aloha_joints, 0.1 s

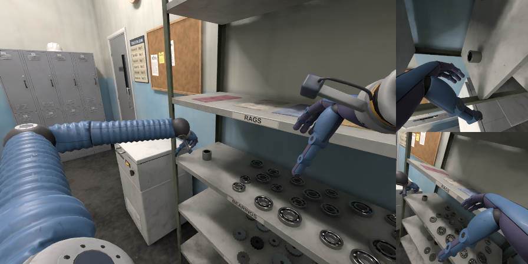R joints 122 24 -83 130 -116 65 -74, 430 198 1353, 14 49 -86, 87 35 34, 116, tips 15 -27 139, 23 111 142, 6 111 142, -11 112 137. L joints 53 100 -55 114 45 -62 26, 552 797 1098, 0 58 -82, -99 -11 -8, 95, tips 15 13 141, 23 -96 142, 6 -96 142, -10 -97 137. Torso joints 413. Camera 59 78 1503, 60 73 -33, 77 -64 -1
[0.931, 1.747, -0.954, 1.989, 0.787, -1.075, 0.462, 0.81, 0.015, 0.013, 0.141, 0.023, -0.096, 0.142, 0.006, -0.096, 0.142, -0.010, -0.097, 0.137, 2.134, 0.419, -1.454, 2.276, -2.022, 1.129, -1.291, 1.00, 0.015, -0.027, 0.139, 0.023, 0.111, 0.142, 0.006, 0.111, 0.142, -0.011, 0.112, 0.137, 0.413]

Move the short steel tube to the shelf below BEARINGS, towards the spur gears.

[0.919, 1.640, -0.933, 1.908, 0.736, -1.097, 0.445, 0.81, 0.015, 0.014, 0.141, 0.023, -0.096, 0.142, 0.006, -0.096, 0.142, -0.010, -0.097, 0.137, 2.135, 0.419, -1.453, 2.276, -2.020, 1.129, -1.290, 1.00, 0.015, -0.027, 0.139, 0.023, 0.111, 0.142, 0.006, 0.111, 0.142, -0.011, 0.111, 0.137, 0.413]
